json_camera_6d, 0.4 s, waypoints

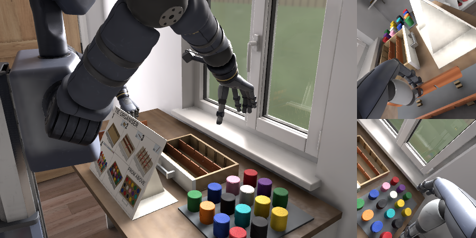R 148 -14 940, 1 93 38, 63 -30 71, 96, tips 15 -12 123, 21 106 124, 4 106 125, -13 107 122, -28 104 102. L -241 34 1609, 5 94 34, -60 -24 76, 0, tips 15 -40 124, 24 -52 126, 7 -53 124, -10 -42 56, -22 -42 51. Camera 753, -2 -93 -38
{"right": {"position": [0.148, -0.014, 0.940], "rotation": [-0.773, -0.230, 0.591, 0.634, -0.299, 0.713], "gripper": 0.096, "thumb": [0.015, -0.012, 0.123], "index": [0.021, 0.106, 0.124], "middle": [0.004, 0.106, 0.125], "ring": [-0.013, 0.107, 0.122], "little": [-0.028, 0.104, 0.102]}, "left": {"position": [-0.241, 0.034, 1.609], "rotation": [-0.799, 0.239, -0.551, -0.599, -0.242, 0.763], "gripper": 0.000, "thumb": [0.015, -0.040, 0.124], "index": [0.024, -0.052, 0.126], "middle": [0.007, -0.053, 0.124], "ring": [-0.010, -0.042, 0.056], "little": [-0.022, -0.042, 0.051]}}

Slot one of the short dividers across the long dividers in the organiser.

{"right": {"position": [0.147, -0.014, 0.939], "rotation": [-0.773, -0.230, 0.591, 0.634, -0.300, 0.713], "gripper": 0.096, "thumb": [0.015, -0.012, 0.123], "index": [0.021, 0.106, 0.124], "middle": [0.004, 0.106, 0.125], "ring": [-0.013, 0.107, 0.122], "little": [-0.028, 0.104, 0.102]}, "left": {"position": [-0.238, 0.016, 1.603], "rotation": [-0.799, 0.238, -0.552, -0.599, -0.240, 0.764], "gripper": 0.000, "thumb": [0.021, -0.078, 0.100], "index": [0.018, -0.030, 0.114], "middle": [0.004, -0.035, 0.113], "ring": [-0.011, -0.042, 0.056], "little": [-0.021, -0.041, 0.052]}}
